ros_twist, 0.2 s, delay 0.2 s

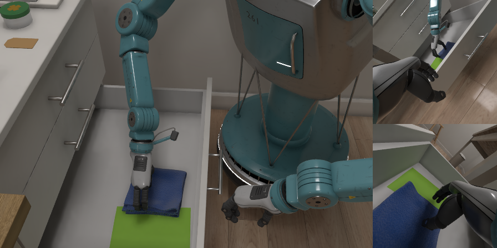R 563 -59 339, 2 2 -100, 75 66 3, 62, tips 15 8 124, 21 85 126, 4 85 126. L 479 234 495, 0 0 -100, -49 87 0, 41, tips 15 -19 124, 21 -74 125, 4 -75 125. Camera 861 479 1227, -45 -54 -71, -76 65 -1

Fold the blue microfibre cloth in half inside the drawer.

right_twist: {linear: {x: 0.002, y: 0.008, z: -0.043}, angular: {x: 0.00, y: 0.00, z: 0.00}}
right_gripper: {position: 0.062}
right_thumb: {thumb_x: 0.000, thumb_y: 0.000, thumb_z: 0.000}
right_index: {index_x: 0.000, index_y: 0.000, index_z: 0.000}
right_middle: {middle_x: 0.000, middle_y: 0.000, middle_z: 0.000}
left_twist: {linear: {x: 0.000, y: 0.000, z: 0.000}, angular: {x: 0.00, y: 0.00, z: 0.00}}
left_gripper: {position: 0.041}
left_thumb: {thumb_x: 0.000, thumb_y: 0.000, thumb_z: 0.000}
left_index: {index_x: 0.000, index_y: 0.000, index_z: 0.000}
left_middle: {middle_x: 0.000, middle_y: 0.000, middle_z: 0.000}
